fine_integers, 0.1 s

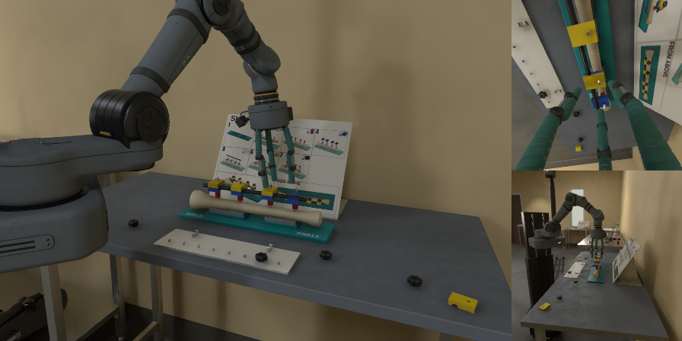R 599 183 989, 12 -12 -99, 30 95 -8, 64. Base. Camera 109 -679 1273, 43 87 -26, 90 -44 2
59862,18254,98931,4466,29698,-1574,6367,0,0,0

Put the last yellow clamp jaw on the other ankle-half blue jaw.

60857,15278,99865,4667,29633,-1724,6370,-2,2,-4
